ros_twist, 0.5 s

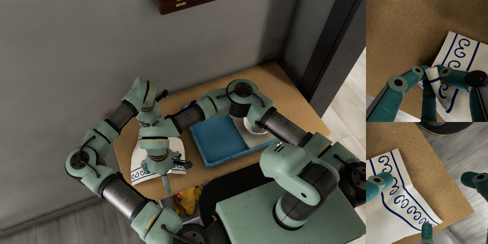R 336 214 72, -3 0 -100, -41 91 2, 100, tips 0 -58 146, 50 29 147, -51 29 147. L 563 198 61, 16 0 -99, -54 -84 -9, 2, tips 0 16 146, 5 2 148, -4 2 148. Base. Camera -74 246 1006, 53 -15 -84, -35 -94 -5

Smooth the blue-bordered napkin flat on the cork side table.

right_twist: {linear: {x: 0.030, y: 0.019, z: -0.023}, angular: {x: 0.00, y: 0.00, z: -0.04}}
right_gripper: {position: 0.088}
right_thumb: {thumb_x: 0.000, thumb_y: 0.004, thumb_z: 0.000}
right_index: {index_x: -0.011, index_y: -0.006, index_z: 0.000}
right_middle: {middle_x: 0.012, middle_y: -0.007, middle_z: 0.000}
left_twist: {linear: {x: 0.000, y: 0.000, z: 0.000}, angular: {x: 0.00, y: 0.00, z: 0.00}}
left_gripper: {position: 0.015}
left_thumb: {thumb_x: 0.000, thumb_y: 0.000, thumb_z: 0.000}
left_index: {index_x: 0.000, index_y: 0.000, index_z: 0.000}
left_middle: {middle_x: 0.000, middle_y: 0.000, middle_z: 0.000}
cmd_vel: {linear: {x: 0.000, y: 0.000}, angular: {z: 0.000}}
